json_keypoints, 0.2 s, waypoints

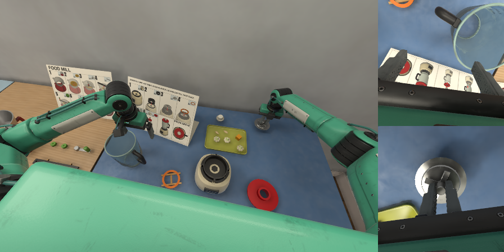R 735 -318 865, 0 -1 -100, -13 -99 1, 15. L 409 289 1049, 0 0 -100, 0 100 0, 110. Base. Head 12 54. Camera 128 15 1568, 57 12 -82, 20 -98 0
{"right": {"points": [734.4, -316.5, 985.3, 736.8, -300.1, 865.2, 732.3, -335.0, 865.4]}, "left": {"points": [409.3, 289.5, 1168.8, 409.1, 354.4, 1048.7, 409.0, 224.4, 1048.9]}, "base": [0.0, 0.0, 0.000], "head": [0.201, 0.951]}

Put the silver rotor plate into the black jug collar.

{"right": {"points": [720.5, -307.6, 1023.5, 721.5, -297.7, 903.5, 719.0, -317.5, 903.5]}, "left": {"points": [409.1, 289.7, 1168.8, 408.9, 354.5, 1048.7, 408.9, 224.5, 1048.9]}, "base": [0.0, 0.1, 0.000], "head": [0.204, 0.950]}
